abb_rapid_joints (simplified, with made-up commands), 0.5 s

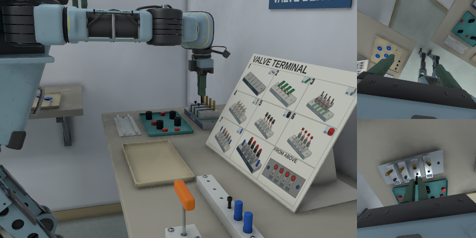R joints 111 20 -94 63 -90 85 -122, 620 -149 111, 0 0 -100, -26 -96 0, 9. L joints 10 127 45 121 -45 92 -129, 330 279 391, 0 0 -100, 0 -100 0, 110. Torso joints 442. Base. Camera -84 -1206 381, 48 83 -28, 87 -50 -1
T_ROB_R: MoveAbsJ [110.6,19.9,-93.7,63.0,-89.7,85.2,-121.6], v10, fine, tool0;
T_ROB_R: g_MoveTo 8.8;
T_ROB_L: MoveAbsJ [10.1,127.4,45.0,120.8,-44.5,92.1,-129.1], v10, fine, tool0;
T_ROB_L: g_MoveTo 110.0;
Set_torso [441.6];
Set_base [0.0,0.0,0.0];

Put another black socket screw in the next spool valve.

T_ROB_R: MoveAbsJ [109.0,20.9,-93.7,63.7,-90.5,82.8,-121.8], v40, fine, tool0;
T_ROB_R: g_MoveTo 0.0;
